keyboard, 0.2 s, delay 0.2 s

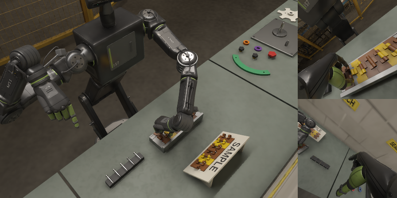R -293 665 518, 0 100 0, 70 0 -72, 72, tips 15 -12 123, 15 106 124, 6 44 75, -10 40 66, -21 39 60. L 49 1005 673, 0 100 0, 71 1 -70, 22, tips 15 -21 124, 16 -71 125, 7 -45 63, -10 -42 56, -22 -42 51. Base. Camera 1066, -2 75 66, 100 3 0

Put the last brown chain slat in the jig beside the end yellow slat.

R> x1 L> d1 f6 w2 x15 thumb 3 0 0 ring 0 -2 -1
